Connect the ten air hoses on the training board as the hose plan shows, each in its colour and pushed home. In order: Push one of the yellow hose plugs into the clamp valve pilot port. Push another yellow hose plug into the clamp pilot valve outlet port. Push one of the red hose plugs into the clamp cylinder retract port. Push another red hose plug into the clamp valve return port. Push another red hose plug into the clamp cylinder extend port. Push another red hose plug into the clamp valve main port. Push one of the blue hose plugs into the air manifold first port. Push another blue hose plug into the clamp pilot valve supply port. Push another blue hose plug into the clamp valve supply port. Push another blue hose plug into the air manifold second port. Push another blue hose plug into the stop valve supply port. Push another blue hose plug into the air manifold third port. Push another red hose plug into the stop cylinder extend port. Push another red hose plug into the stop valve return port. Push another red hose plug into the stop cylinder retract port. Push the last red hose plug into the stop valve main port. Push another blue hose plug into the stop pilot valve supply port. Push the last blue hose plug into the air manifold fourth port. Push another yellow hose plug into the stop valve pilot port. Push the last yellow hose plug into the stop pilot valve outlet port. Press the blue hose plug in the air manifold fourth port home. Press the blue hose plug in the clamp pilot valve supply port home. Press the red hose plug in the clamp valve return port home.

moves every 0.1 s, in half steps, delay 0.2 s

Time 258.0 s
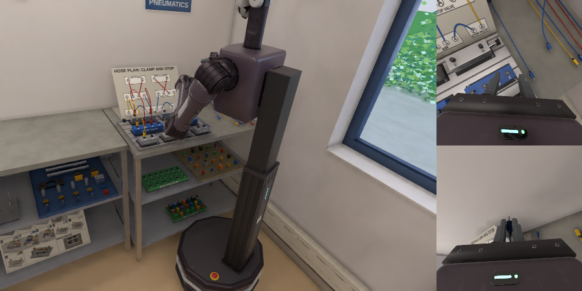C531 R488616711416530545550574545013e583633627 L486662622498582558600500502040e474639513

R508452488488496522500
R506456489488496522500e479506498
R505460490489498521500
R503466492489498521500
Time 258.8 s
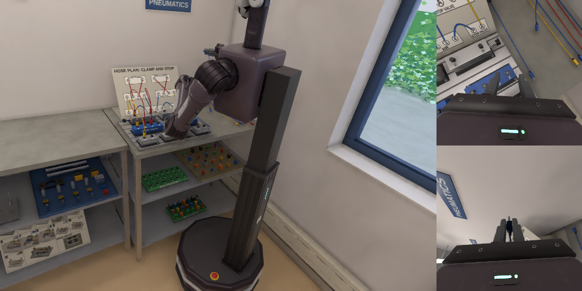C531 R490598708407507537519593532013e577635626 L486662621498582558600500502040e474639513

hold
hold
R500496497
hold
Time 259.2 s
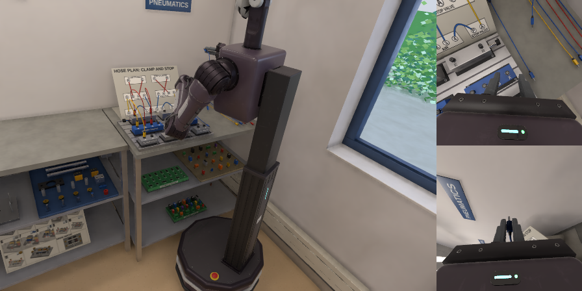C531 R491596707407501536512595529013e575636625 L486662621498582558600500502040e474639513

hold
hold
hold
hold
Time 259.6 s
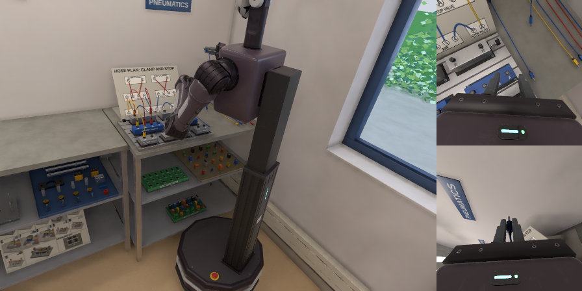C531 R491595707407501536512595529013e575636625 L486662621498582558600500502040e474639513

hold
hold
hold
hold
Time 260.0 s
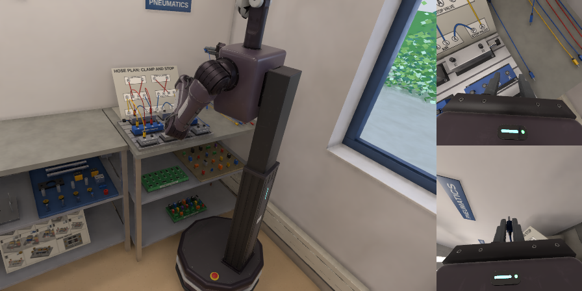C531 R491595707407501536512595529013e575636625 L486662621498582558600500502040e474639513

hold
hold
hold
hold
